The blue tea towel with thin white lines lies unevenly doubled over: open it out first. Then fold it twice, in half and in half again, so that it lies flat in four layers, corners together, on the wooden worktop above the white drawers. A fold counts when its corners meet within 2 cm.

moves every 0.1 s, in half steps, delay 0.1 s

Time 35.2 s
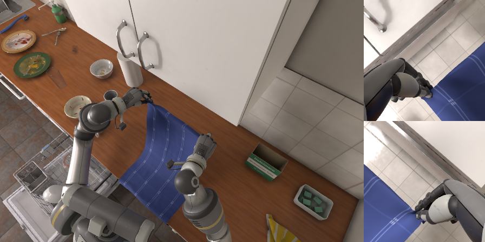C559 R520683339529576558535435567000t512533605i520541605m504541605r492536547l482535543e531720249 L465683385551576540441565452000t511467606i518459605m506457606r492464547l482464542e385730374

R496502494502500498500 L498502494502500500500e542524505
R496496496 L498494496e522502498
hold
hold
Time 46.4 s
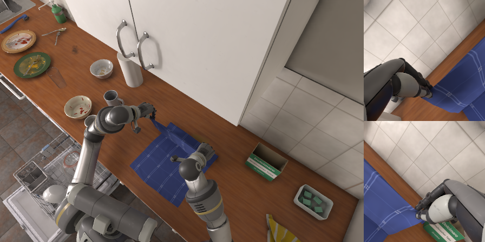C559 R520719340512598518553479582000t513533605i520541605m504541606r492536547l482535543e532726254 L464719386515598515429521433000t511467606i519459605m506457606r492464547l482464542e391741377

R454560447483504511500 L454560447485496513500e438490499
R456562447485506511500 L456562447485496511500e444498498
R460568451485506509500 L460568451487494511500e452508500
R463574455487506509500 L463572455487494511500e460514499
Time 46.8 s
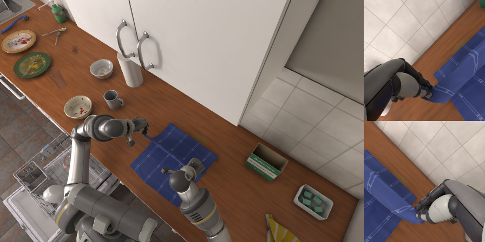C559 R508734326504600505558494581000t513533605i520541605m504541606r492536547l482535543e534729249 L453734373504600505431506428000t511467606i519459605m506457606r492464547l482464542e376739377

R463576457489506509500 L465574458489494509500e464520499
R465574460491506509500 L467572460491494509500e460514497
R474566468492506507500 L474566468492494507500e464512497
R482556477492504505500 L482556477492494505500e478514498
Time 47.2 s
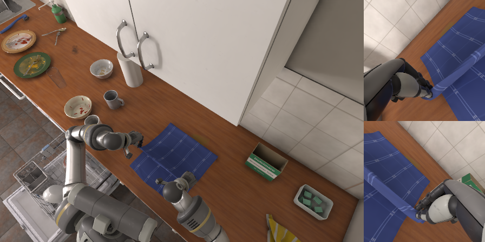C559 R500750317498600498562503579000t513533605i520541605m504541606r492536547l482535543e537735245 L445750363497600498434497425000t511467606i519459605m506457606r492464547l482464542e367743377

R489540485494504504500 L487540485e486510497
R491526491 L491524491498498502500
R496512494 L496512494
R500504498 L500504498498500500500
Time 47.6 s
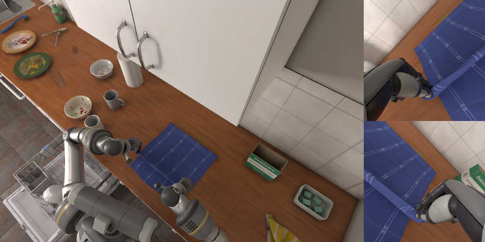C559 R498757314496600495563507577000t513533605i520541605m504541606r492536547l482535543e538739244 L442757360496600496436494423000t511467606i519459605m506457606r492464547l482464542e363745376

hold
hold
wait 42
R500498502 L500500502
R507490508502500498500 L507490510502502498500
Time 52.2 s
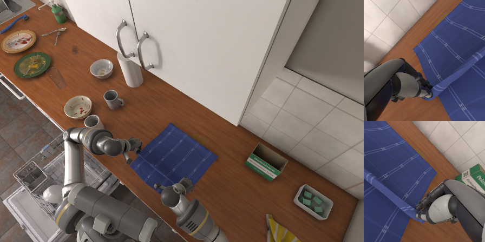C559 R498758314496600495563507577000t513533605i520541605m504541606r492536547l482535543e538739244 L442758360496600495436493423000t511467606i519459605m506457606r492464547l482464542e363745376

R515478517504498496500 L515476519504504498500
R526462530506494496500 L526460528506504496500
R535448540510492493500 L533448540509506491500
R539442545511492491500 L537442545511508489500
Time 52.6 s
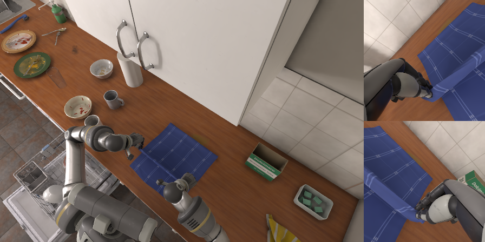C559 R502751319499600498561502579000t513533605i520541605m504541606r492536547l482535543e537738245 L447751365498600498434498425000t511467606i519459605m506457606r492464547l482464542e366744377

R542438547511492491500 L540438547511508489500
R542438547513492491500e493478509 L542438549511506489500
R542438547513494491500 L542438549511506489500
R542436547513496491500 L540436547511506489500
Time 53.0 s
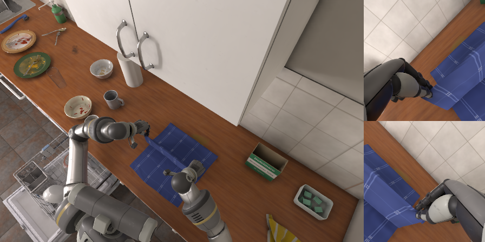C559 R510739329504600506557493582000t513533605i520541605m504541606r492536547l482535543e536734248 L455739375506600506431508428000t511467606i519459605m506457606r492464547l482464542e372740377

R542436547515496491500 L540436547511504489500e528474496
R542438547515496489500 L540436547513504487500e524472494
R542436547515496489500e490498533 L540438547513504487500
R542442551517496489500e491502537 L540442553513502485500
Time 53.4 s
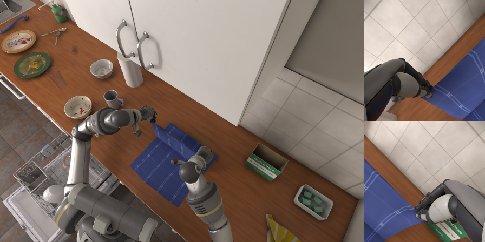C559 R520725339511598517553480582000t513533605i520541605m504541606r492536547l482535543e533729253 L464725385514598514429520432000t511467606i518459605m506457606r492464547l482464542e379735376

R546450555517496489500e490498529 L544448555515502483500
R548450555519498489500 L546452557517504483500e542504499
R546452555523498486500 L546452559519502481500e542508499
R548462559523498486500 L549464561517502481500e536504497
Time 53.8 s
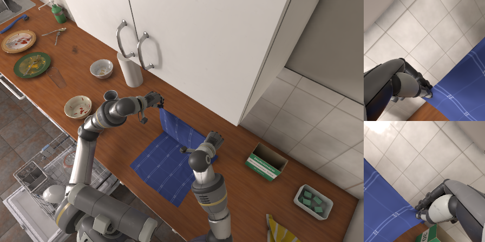C559 R531711353519593531548463580000t513533605i520541605m504541606r492536547l482535543e531728260 L476711399527593525431537438000t511467606i518459605m506457606r492464547l482464542e387732375

R555476564521498488500 L551476564517502481500e532506498
R553496560517500489500 L549496563513500485500
R544516553513500491500 L544516553509500489500
R533522540510500495500 L533522540507500491500
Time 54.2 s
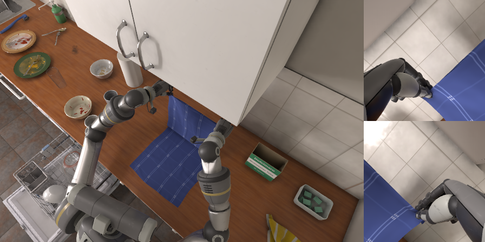C559 R542708367527586544543449574000t513533605i520541605m504541606r492536547l482535543e528729267 L487708413538586534436551443000t511467606i518459605m506457606r492464547l482464542e395733375

R522520526 L520520527
R509510511 L507510512
R502502502
hold
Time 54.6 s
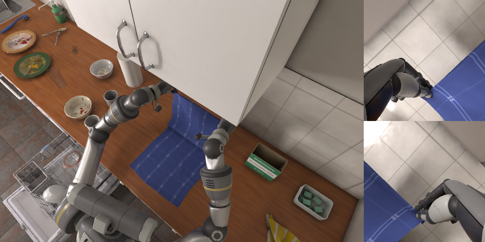C559 R546711372528584547543446572000t513533605i520541605m504541606r492536547l482535543e528732269 L491711418541584536437554444000t511467606i518459605m506457606r492464547l482464542e398736375

hold
hold
hold
hold
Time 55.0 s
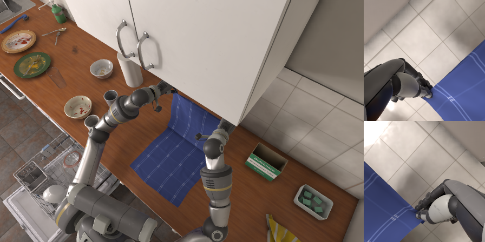C559 R546711372528584547543446572000t513533605i520541605m504541606r492536547l482535543e528732269 L491711418541584536437554444000t511467606i518459605m506457606r492464547l482464542e398737375

hold
hold
hold
hold
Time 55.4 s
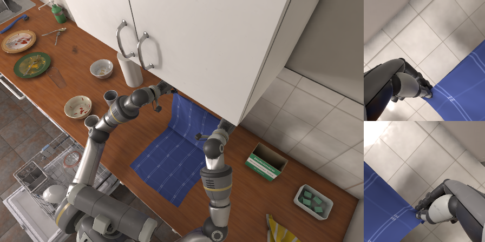C559 R546711372528584547543446572000t513533605i520541605m504541606r492536547l482535543e528732269 L491711418541584536437554444000t511467606i518459605m506457606r492464547l482464542e398737375

hold
hold
hold
hold
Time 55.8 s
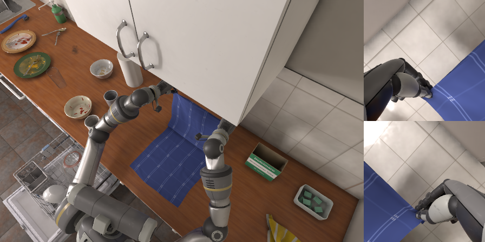C559 R546711372528584547543446572000t513533605i520541605m504541606r492536547l482535543e528732269 L491711418541584536437554444000t511467606i518459605m506457606r492464547l482464542e398737375

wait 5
R509500509504500498500 L509500511504500496500
R520500521510500495500 L518500523508498493500
R531504536513502491500 L529502538509498489500
R540504547517502489500 L540502547513498485500
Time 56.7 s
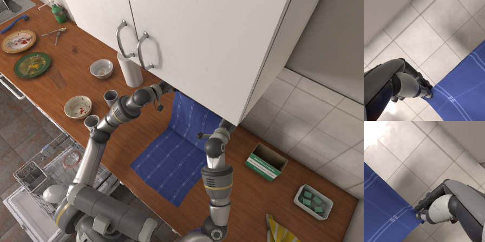C559 R549711375530581550541441570000t513533605i520541605m504541606r492536547l482535543e528732270 L493711421543581539439558446000t511467606i518459605m506457606r492464547l482464542e399737375

R544502551519502489500 L542502553517496483500
R544502551521502488500 L542502553517496483500
R544502551521502486500 L540502551515498483500
R540502547519502487500 L538502547515498483500
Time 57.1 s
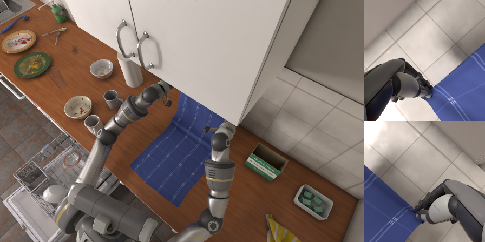C559 R559711387537570561537429560000t513533605i520541605m504541606r492536547l482535543e525735277 L503711433552570549449571452000t511467606i518460605m506457606r492464547l482464542e407740373

R531502536513502491500 L531502538513498487500
R522502524510502495500 L520500525507498491500
R511498511 L509498511504500496500
hold
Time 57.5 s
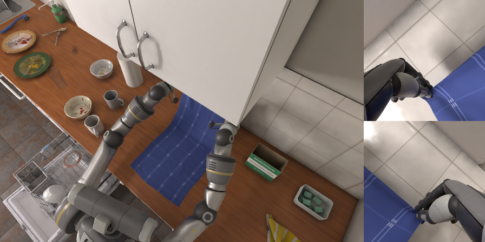C559 R565711394542562566533422553000t513533605i520541605m504541606r492536547l482535543e520736284 L509711440557562554455578457000t511467606i518460605m506457606r492464547l482464542e415740370

hold
hold
hold
hold
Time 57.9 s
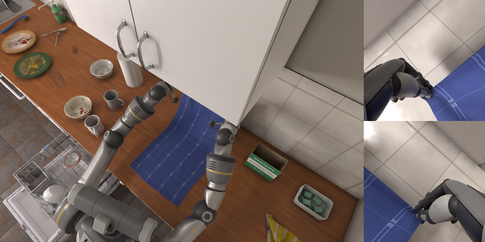C559 R565711395542562567533421552000t513533605i520541605m504541606r492536547l482535543e520736285 L509711441557562554455579458000t511467606i518460605m506457606r492464547l482464542e416740370

hold
hold
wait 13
R489498487498500500500 L489498489498500502500e479500510
R478498472492500505500 L476496474494500506500
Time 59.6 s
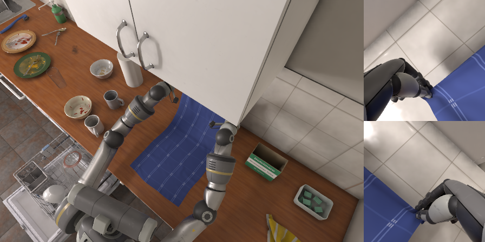C559 R565711394542562567533421552000t513533605i520541605m504541606r492536547l482535543e520736285 L509711441557562554455579457000t511467606i518460605m506457606r492464547l482464542e416740370

R465494454486498507500 L461494455489502511500
R452492441483498509500 L449492440487502515500
R447494434481498511500 L445494434485502517500
R447498434479498514500 L445498434483502517500
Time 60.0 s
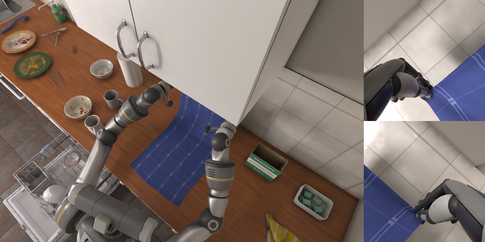C559 R557711385538569561536428559000t513533605i520541605m504541606r492536547l482535543e526736276 L501710431552569549449572453000t511467606i518459605m506457606r492464547l482464542e406741374

R447502434477500516500 L447502436481500519500e452484506
R445504434477500514500 L445504436482500521500
R445506434477500514500 L445508434482500521500
R449516436475500516500 L449516436479500520500
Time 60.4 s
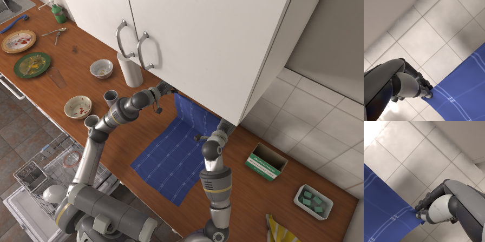C559 R545711370531581549543442569000t513533605i520541605m504541606r492536547l482535543e530733267 L489711416542582540440558444000t511467606i518459605m506457606r492464547l482464542e395738376

R449526440475500516500 L451524439479500520500
R449528440477500514500 L449528440481500519500
R454538443479502514500 L452538441483498519500e466498502
R458550449479504514500 L458552447483498519500
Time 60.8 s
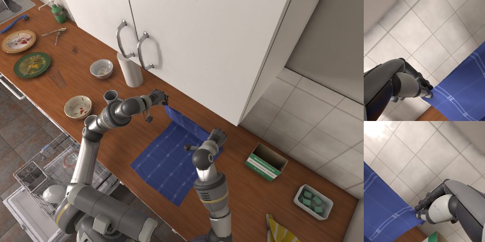C559 R534716356521591535548459578000t513533605i520541605m504541606r492536547l482535543e532731261 L478716402530591527434540437000t511467606i518459605m506457606r492464547l482464542e389738377

R460560453479504512500 L462558453483496517500
R460560453481504511500 L462560453485496515500
R460558451485504511500 L460556451487498513500
R460558451485502511500 L460556451487498513500
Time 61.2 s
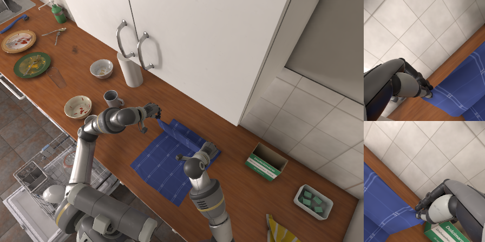C559 R524729345514597520554475581000t513533605i520541605m504541606r492536547l482535543e534734256 L468729391517597517431525432000t511467606i519459605m506457606r492464547l482464542e382741377

R460560453485502509500 L460560453487496513500
R461560455487504509500 L463562455487496513500
R463560455487504509500 L463560455489498511500e470516500
R465560454487504509500 L463560455489498509500
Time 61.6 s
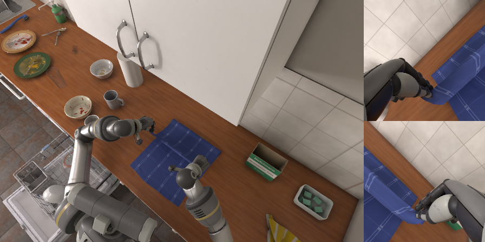C559 R515742334507599510557487581000t513533605i520541605m504541606r492536547l482535543e537739251 L459742380508599509432512428000t511467606i519459605m506457606r492464547l482464542e376746378

R463562455489504509500 L463562455489496509500
R463564457489504509500 L465564456491494509500
R465564456490506507500 L465564456491494509500
R467564456492506507500 L465564456493494509500
